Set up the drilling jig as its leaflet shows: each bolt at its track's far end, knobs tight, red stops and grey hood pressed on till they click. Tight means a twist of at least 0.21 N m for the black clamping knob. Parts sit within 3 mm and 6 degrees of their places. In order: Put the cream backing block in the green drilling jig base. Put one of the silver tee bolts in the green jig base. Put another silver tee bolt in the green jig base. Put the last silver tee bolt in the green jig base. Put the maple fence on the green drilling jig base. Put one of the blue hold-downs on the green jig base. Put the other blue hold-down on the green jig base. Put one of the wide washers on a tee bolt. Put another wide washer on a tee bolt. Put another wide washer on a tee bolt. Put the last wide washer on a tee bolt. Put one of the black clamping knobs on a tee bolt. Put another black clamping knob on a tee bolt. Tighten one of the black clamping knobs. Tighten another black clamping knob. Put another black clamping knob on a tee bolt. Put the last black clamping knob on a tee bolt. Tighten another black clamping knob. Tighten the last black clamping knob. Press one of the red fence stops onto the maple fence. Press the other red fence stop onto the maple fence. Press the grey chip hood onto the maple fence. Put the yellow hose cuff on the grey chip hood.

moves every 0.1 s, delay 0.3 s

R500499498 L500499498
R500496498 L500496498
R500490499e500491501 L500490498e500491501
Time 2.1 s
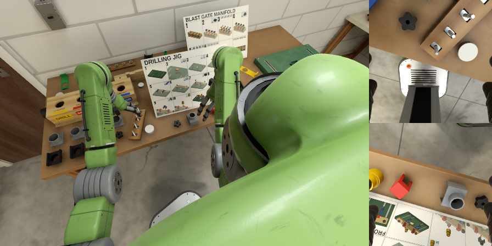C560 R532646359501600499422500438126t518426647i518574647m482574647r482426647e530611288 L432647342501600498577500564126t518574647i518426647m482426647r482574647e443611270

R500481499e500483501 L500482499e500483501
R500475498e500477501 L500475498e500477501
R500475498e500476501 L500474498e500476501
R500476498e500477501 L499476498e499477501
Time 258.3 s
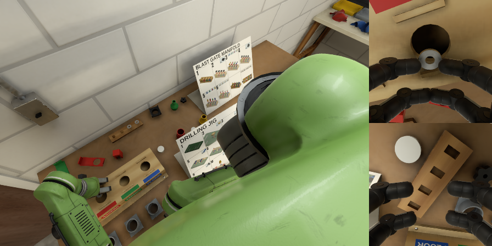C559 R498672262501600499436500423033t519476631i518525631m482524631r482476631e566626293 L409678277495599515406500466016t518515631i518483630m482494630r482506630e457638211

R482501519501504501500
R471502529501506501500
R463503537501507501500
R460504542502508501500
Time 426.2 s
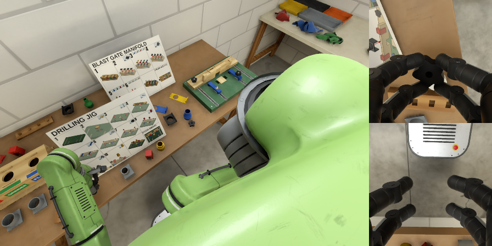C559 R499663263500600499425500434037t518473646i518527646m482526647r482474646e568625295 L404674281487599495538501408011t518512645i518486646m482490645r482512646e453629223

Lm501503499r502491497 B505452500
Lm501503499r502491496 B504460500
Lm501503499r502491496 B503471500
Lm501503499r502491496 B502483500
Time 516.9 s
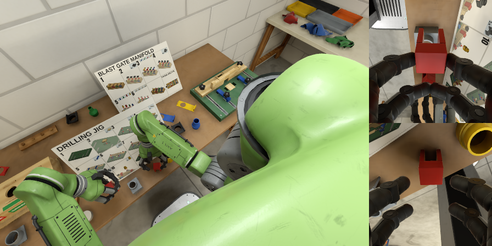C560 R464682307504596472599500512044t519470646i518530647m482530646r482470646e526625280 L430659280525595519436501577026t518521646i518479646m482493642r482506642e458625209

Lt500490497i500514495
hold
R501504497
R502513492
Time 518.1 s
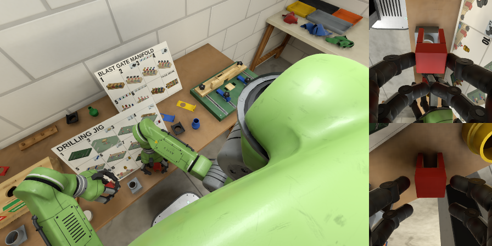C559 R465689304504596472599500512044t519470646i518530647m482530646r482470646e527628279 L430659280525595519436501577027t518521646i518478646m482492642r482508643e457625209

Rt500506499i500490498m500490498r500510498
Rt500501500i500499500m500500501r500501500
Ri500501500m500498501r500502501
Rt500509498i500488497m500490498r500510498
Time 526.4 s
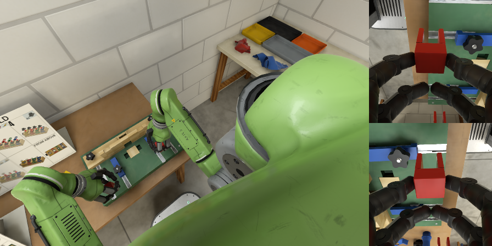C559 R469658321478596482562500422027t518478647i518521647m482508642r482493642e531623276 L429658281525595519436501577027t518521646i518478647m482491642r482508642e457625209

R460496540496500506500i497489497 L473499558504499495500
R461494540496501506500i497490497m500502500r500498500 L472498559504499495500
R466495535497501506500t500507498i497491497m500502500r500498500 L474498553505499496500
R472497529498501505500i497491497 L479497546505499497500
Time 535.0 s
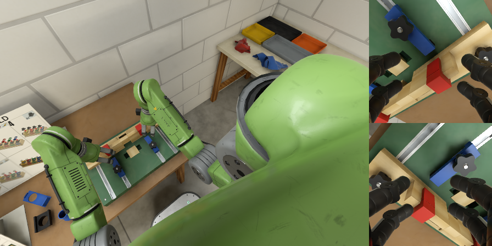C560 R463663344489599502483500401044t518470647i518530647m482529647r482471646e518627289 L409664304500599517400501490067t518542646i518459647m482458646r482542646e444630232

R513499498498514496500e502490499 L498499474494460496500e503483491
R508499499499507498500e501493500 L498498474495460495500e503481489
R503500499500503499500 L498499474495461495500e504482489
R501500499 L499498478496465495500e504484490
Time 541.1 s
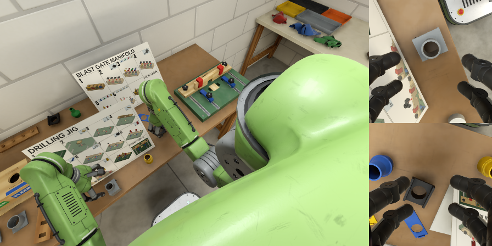C560 R473664342501600500445500417044t518470647i518530647m482529647r482471646e520624288 L413672280508600503538500407067t518542646i518459647m482458646r482542646e451627218

L502514500501493500500
L501508500
L501504499500500500500
hold
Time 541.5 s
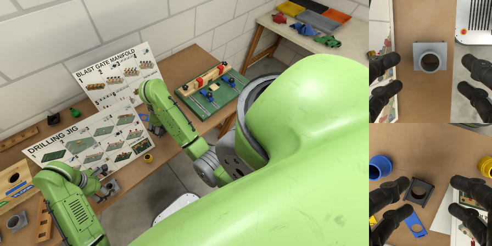C559 R473663342501600500445500417044t518470647i518530647m482529647r482471646e520624288 L416679281509599507564500423067t518542646i518459647m482458646r482542646e453632216

hold
hold
hold
hold
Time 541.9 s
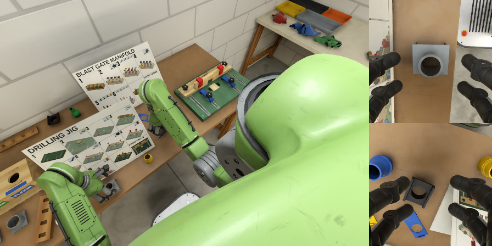C560 R473663342501600500445500417044t518470647i518530647m482529647r482471646e520624288 L416682281509599508565500424067t518542646i518459647m482458646r482542646e453632215

L500501500
L500502500
hold
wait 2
L501510499
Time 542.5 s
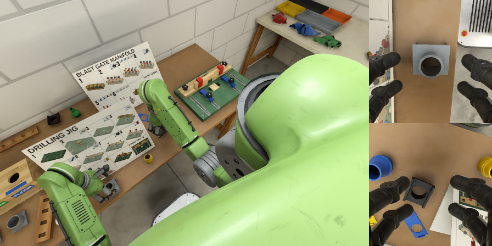C560 R473663342501600500445500417044t518470647i518530647m482529647r482471646e520624288 L415682281509599507565500424067t518542646i518459647m482458646r482542646e453633215

L502520499
L502525499
L502523499
L501518499
L501512499
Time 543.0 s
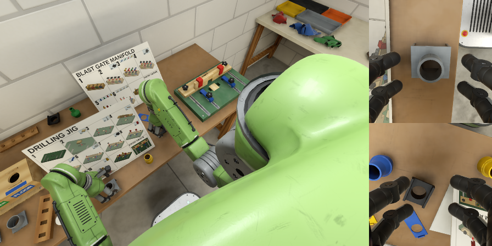C560 R473663342501600500445500417044t518470647i518530647m482529647r482471646e520624288 L416687281509599507565500424067t518542646i518459647m482458646r482542646e453634215

L501506499
hold
hold
Lt500497500i500503500m500503500r500497500
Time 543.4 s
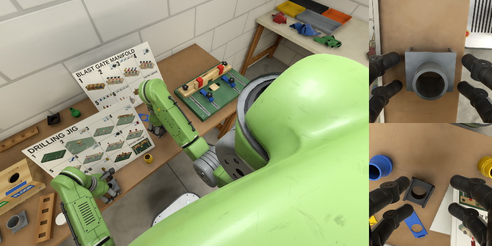C560 R473663342501600500445500417044t518470647i518530647m482529647r482471646e520624288 L416695281509599507565500424067t518542646i518459647m482458646r482542646e454636214

Lt500491500i500508500m500508500r500492500
Lt500499500i500502500m500502500r500498500
Lt500491499i500514498m500514498r500486498
Lt500498500i500502500m500502500r500498500
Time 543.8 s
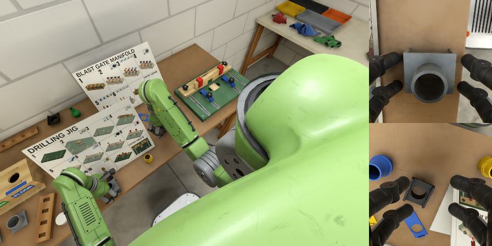C560 R473663342501600500445500417044t518470647i518530647m482529647r482471646e520624288 L416695281509599508565500424064t518540646i518460647m482459646r482540646e454636214

Lt500495500i500505500m500505500
Lt500489498i500517496m500516497r500483497
Lt500476493i500535488m500535489r500465488
Lt500466487i500547478m500546479r500452478
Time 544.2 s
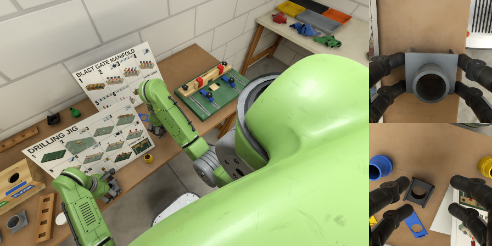C560 R473663342501600500445500417044t518470647i518530647m482529647r482471646e520624288 L416695281509599508565500424054t518535646i518466647m482465646r482535646e454636214

Li500546479r500453479
Lr500454480
Lt500468488
hold
R499500498 L500498499
R493503489e501498496 L500490499
R485508479e502500493 L500480499
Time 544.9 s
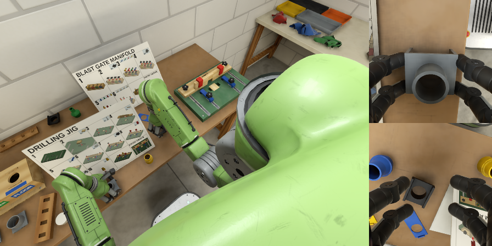C560 R473663342501600500445500417044t518470647i518530647m482529647r482471646e520624288 L416695281509599508565500424049t518533646i518468646m482467646r482532646e454636214

R477514468 L501469498
R471519462 L502462498500501500500
R469520460 L500460499500508500500
R470520460 L498465498500517500500
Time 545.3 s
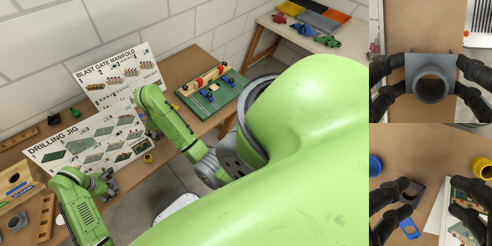C560 R469666336501600500444500417044t518470647i518530647m482529647r482471646e521625286 L416690281509599508565500424049t518533646i518468646m482467646r482532646e454635214

R476521466499499501500 L496478498500528500500
R484521475 L495491497499537500500
R492519486 L496497497499541500500
R498515494 L496497497499541500500
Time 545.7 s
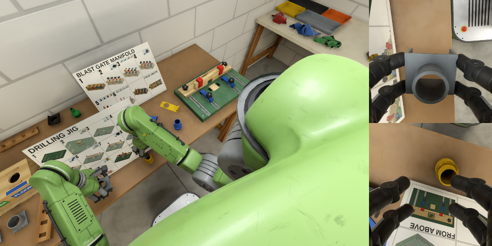C559 R456675320502600500445501417044t518470647i518530647m482529647r482471646e520630284 L415675281510599507551501414049t518533646i518468646m482467646r482532646e453631216

R501509498 L496497497500540500500
L496498496500541500500
L496498496500540500500
R501500499 L497498497500539500500
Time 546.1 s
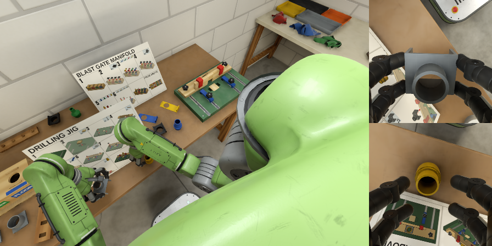C560 R453683315501600499445500416044t518470647i518530647m482529647r482471646e520633282 L413673279512599500495500400049t518533646i518468646m482467646r482532646e450625219

L497498497500534500500
L497498497500527500500
L498498498500518501500
L499498499500511501500
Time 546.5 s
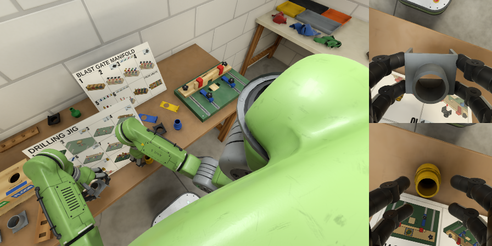C560 R453683315501600499445500416044t518470647i518530647m482529647r482471646e520633282 L410673277510599493442500419049t518533646i518468646m482467646r482532646e448620222

L501499499500505500500
L501499499500502500500
hold
hold
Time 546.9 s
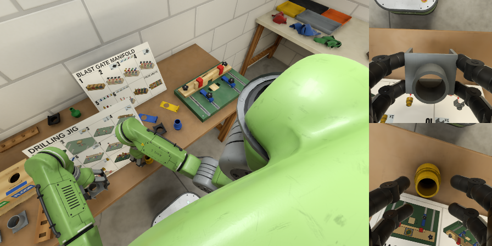C560 R453683315501600499445500416044t518470647i518530647m482529647r482471646e520633282 L409672277508599491424500436049t518533646i518468646m482467646r482532646e448618222

hold
hold
R501500500
R501502500
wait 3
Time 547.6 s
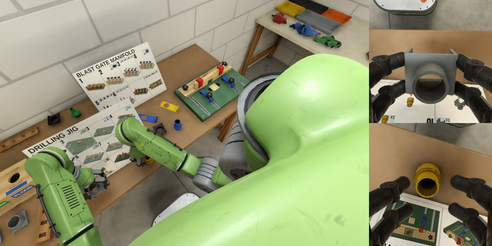C560 R453683315501600499445500416044t518470647i518530647m482529647r482471646e520634282 L409672277508599491423500436049t518533646i518468646m482467646r482532646e448618222

R502510501
R504521501
R504525501
R502522500501500500500
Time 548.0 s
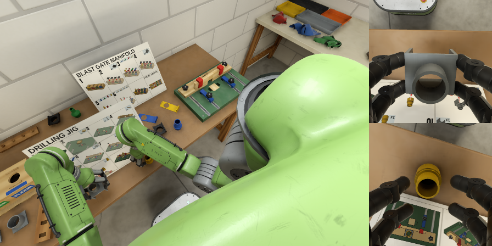C560 R453684315501600499445500416044t518470647i518530647m482529647r482471646e520634282 L409672277508599491423500436049t518533646i518468646m482467646r482532646e448618222

R501517500
R500512500
hold
R501501499
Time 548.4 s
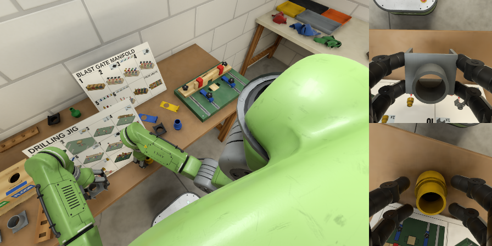C560 R454693316501600499445500416044t518470647i518530647m482529647r482471646e521636282 L409672277508599491423500436049t518533646i518468646m482467646r482532646e448618222

hold
Rt500503500i500497500m500497500r500503500
Rt500509500i500491500m500492500r500508500
Rt500512500i500487500m500488500r500512500
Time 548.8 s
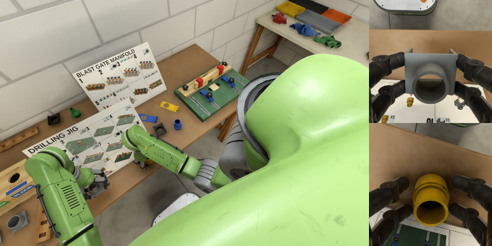C560 R454697316501600500445500416044t518470647i518530647m482529647r482471646e521637282 L409672277508599491423500436049t518533646i518468646m482467646r482532646e448618222

Rt500508500i500491500m500492500r500508500
Rt500504498i500493498m500493498r500506498
Rt500507497i500489496m500489496r500511496
Rt500511496i500484494m500484494r500516494
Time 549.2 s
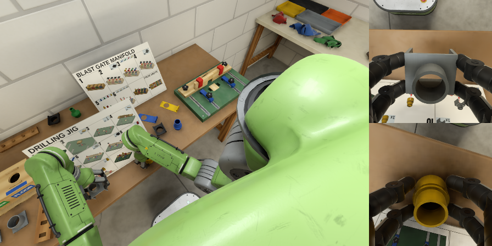C560 R454697316501600500445500416025t518480647i518521647m482521647r482479647e521637282 L409672277508599491423500436049t518533646i518468646m482467646r482532646e448618222

hold
hold
hold
R501491500 L501492500
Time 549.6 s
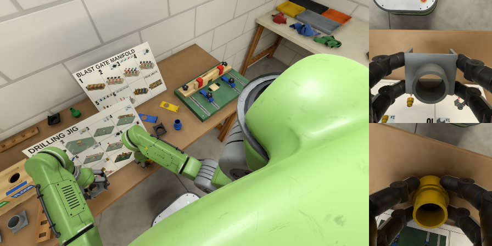C560 R454697316501600500445500416019t519482646i518518646m482518646r482482646e521637282 L409672277508599491423500436049t518533646i518468646m482467646r482532646e448618222

R501482500 L501485500
R500471499 L501484499
R501463499 L501488499
R504458502500502500500 L501493499
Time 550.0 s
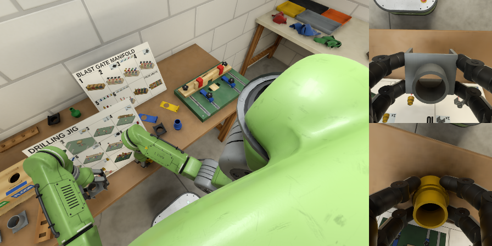C560 R454693316501600500445500416019t519483646i518518646m482518646r482482646e521636282 L409669277508599491423500436049t518533646i518468646m482467646r482532646e448616222

R509459506500505500500
R520467517500511500500
R530476527499516499500
R533482528499517499500
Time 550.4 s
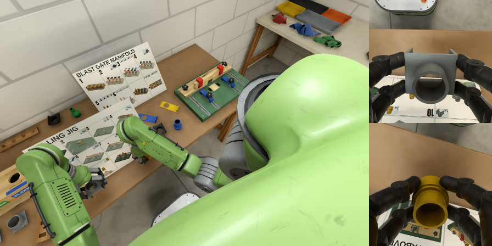C559 R455679317500600500444500417019t519483646i518518646m482518646r482482646e521633282 L409666277508599491423500436049t518533646i518468646m482467646r482532646e448615222

R529486523500515499500
R521491516500511499500
R514494510500507499500 L501499499
R507496505
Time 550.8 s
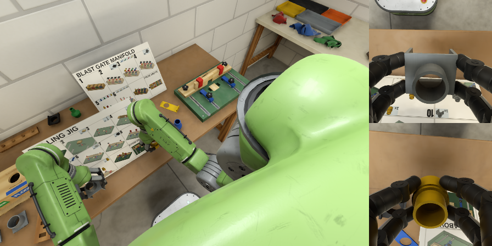C560 R466669326500600499428499431019t519483646i518518646m482518646r482482646e523629282 L409666277508599491423500436049t518533646i518468646m482467646r482532646e448615222

hold
hold
R501500499
hold
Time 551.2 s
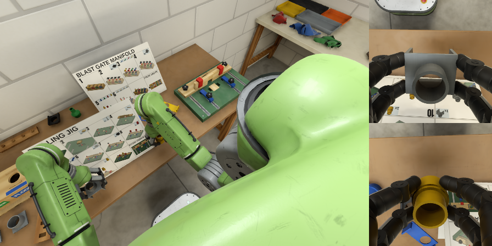C560 R471667330500600499422500438019t519483646i518518646m482518646r482482646e524628283 L409666277508599491423500436049t518533646i518468646m482467646r482532646e448615222

B500497500
B501492500
B501486500
B502480501
B503473501
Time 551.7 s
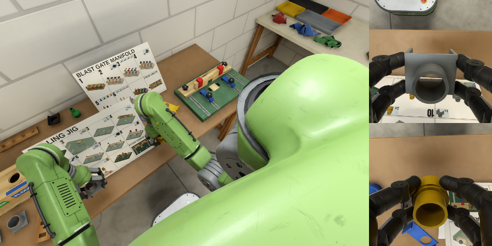C559 R471667330501600499422500437019t519483646i518518646m482518646r482482646e524628283 L409666277508599491423500436049t518533646i518468646m482467646r482532646e448615222

B503468501
B503463500
B504458500
B505453501
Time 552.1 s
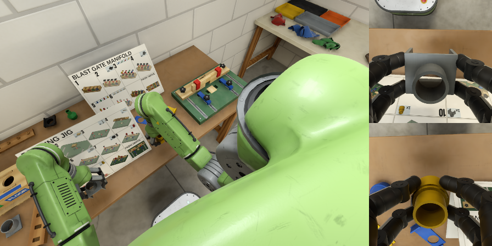C559 R471667331501600499422500438019t519483646i518518646m482518646r482482646e525628284 L409666277508599491423500436049t518533646i518468646m482467646r482532646e449615223

B505449502
B505446501
B505442501
B506439501
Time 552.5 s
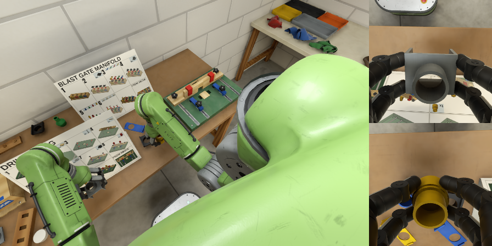C559 R471667331501600499422500437019t519483646i518518646m482518646r482482646e525628283 L409666277508599491423500436049t518533646i518468646m482467646r482532646e448615223

B506436501
B506434501
B506433502
B507432502
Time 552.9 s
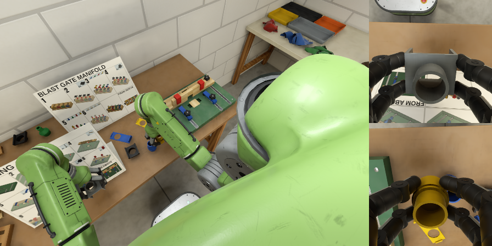C559 R471667330501600499422500437019t519483646i518518646m482518646r482482646e524628283 L409666277508599491423500436049t518533646i518468646m482467646r482532646e448615223

Lt501469489r499455479 B507431501
B507432501
B506433501
B506433501
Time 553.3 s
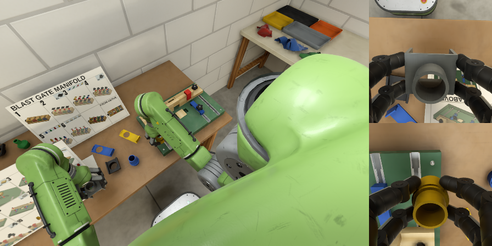C559 R471667330501600499422500437019t519483646i518518646m482518646r482482646e524628283 L409666277508599491423500436049t518533646i518468646m482467646r482532646e448615222

B506435501
Ri501486495m501486495r501514495 B506437502
Ri501486495m501486495r501514495 B506440502
Ri501486495m501486495r501514495 B506443501
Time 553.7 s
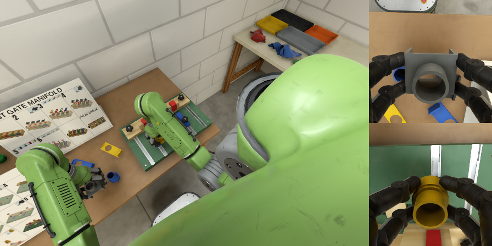C560 R471667330501600499422500437019t519483646i518518646m482518646r482482646e524628282 L409666277508599491423500436049t519533646i518468646m482467646r482532646e448615222

Ri501486495m501486495r501513495 B505447501
Ri501486495m501486495r501514495 B505451501
Ri501486495m501486495r501514495 B504456501
Ri501486495m501486495r501514495 B504461501
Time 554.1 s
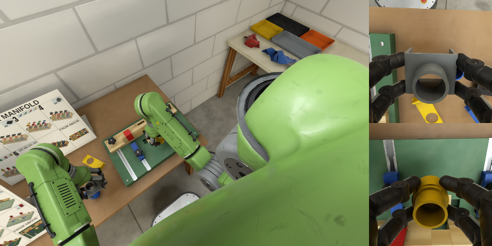C560 R471667330501600499422500437019t519483646i518518646m482518646r482482646e525628284 L408666277508599491423500436049t519533646i518468646m482467646r482532646e449615224

Ri501486495m501486495r501514495 B503466501
Ri501486495m501486495r501514495 B503470500
Ri502486495m501486495r501514495 B502476500
Ri502486495m502486495r502514495 B502482500
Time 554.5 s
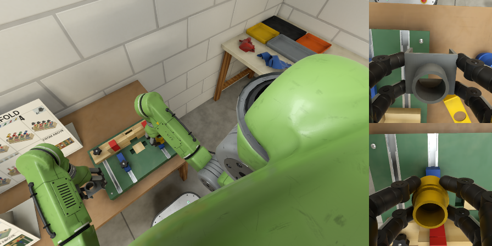C560 R471667330501600499422500437019t519483646i518518646m482518646r482482646e525628283 L408666276507599491423500436049t519533646i518468646m482467646r482532646e449615223

Ri502486495m502486495r502514495 B501488500
Ri502486495m502486495r502514495
Ri502486495m502486495r502514495
Ri502486495m502486495r502514495
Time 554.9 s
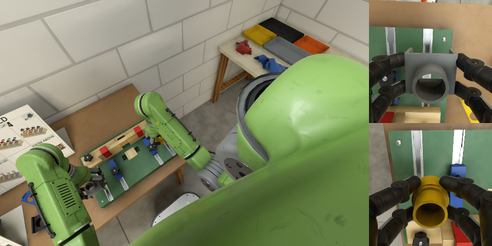C560 R471667330501600499422500437019t519483646i518518646m482518646r482482646e523628282 L408666276507599491423500436049t519533646i518468646m482467646r482532646e447615221

Rt499509497i502486495m502486495r502514495
Ri502486495m502486495r502514495
Ri502486495m502486495r502514495
Ri502486494m502486495r502513495
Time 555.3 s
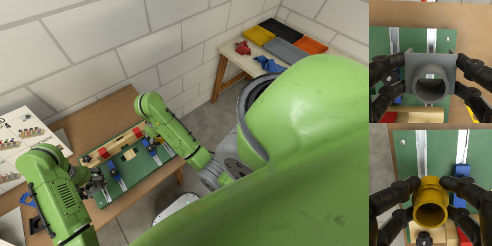C559 R471667330501600499422500437019t519483646i518518646m482518646r482482646e524628283 L409666277508599491423500436049t519533646i518468646m482467646r482532646e448615222

Ri502486495m502486495r502513495
Rt499509496i502487495m502486495r502514495
Ri502487495m502486495r502514495
Ri502487495m502486495r502514495
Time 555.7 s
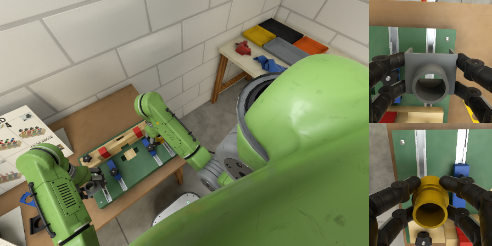C560 R471667330501600499422500437019t519483646i518517646m482518646r482482646e524628282 L409666277508599491423500436049t519533646i518468646m482467646r482532646e448615222

Ri502487495m502486495r502514495 L501498504
Ri502487495m502486495r502514495 L503496519
Ri502487495m502486495r502514495 L505495535
Ri502487495m502486495r502514495 L506494549
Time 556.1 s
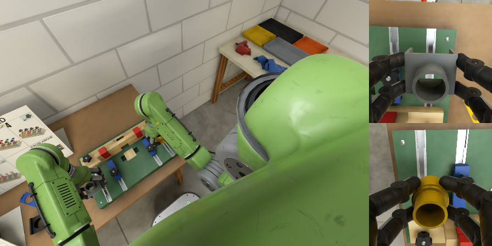C559 R471667330501600499422500437019t519483646i518517646m482518646r482482646e524628283 L409666277508599491423500436049t519533646i518468646m482467646r482532646e448615222

Ri502487495m502486495r502514495 L507494559
Ri502487495m502486495r502514495 L508494564
Ri502487495m502486495r502514495 L509495566
Ri502487495m502486495r502514495 L508496566502501500500
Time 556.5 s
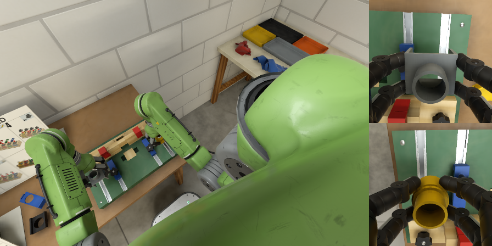C559 R471667330501600499422500437019t519483646i518517646m482518646r482482646e524628283 L410664290508599490423500436049t519533646i518468646m482467646r482532646e443614232

Ri502487495m502486495r502514495 L507498563
Ri502487495m502486495r502514495 L507500555
Rt499509497i502487495m502486495r502514495 L505504543
Ri502487495m502486495r502514495 L503509526
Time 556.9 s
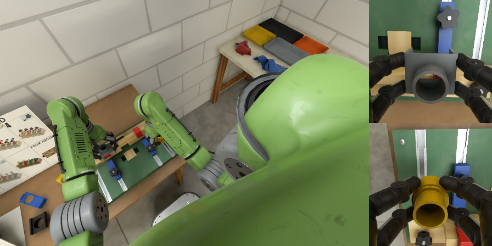C560 R471667330501600499422500437019t519483646i518517646m482518646r482482646e524628282 L413663321508599489423499437049t519533646i518468646m482467646r482532646e436610261

Ri502487495m502486495r502514495 L502511512
Ri502487495m502486495r502514495 L501508503t499469489m500546478
Ri502487495m502486495r502514495
Ri502487495m502486495r502514495 L500500499
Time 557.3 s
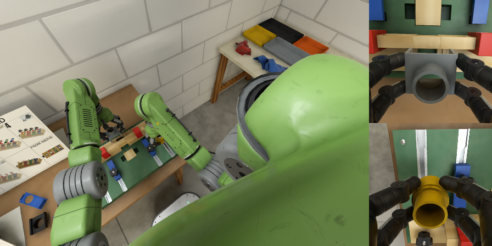C560 R471667330501600499422500437019t519482646i518517646m482518646r482482646e524628281 L415665336508599489422499437049t519533646i518468646m482467646r482532646e434607271

Ri502487495m502486495r502514495
Ri502487495m502486495r502514495
Ri502487495m502486495r502514495
Ri502487495m502486495r502514495 L500500498
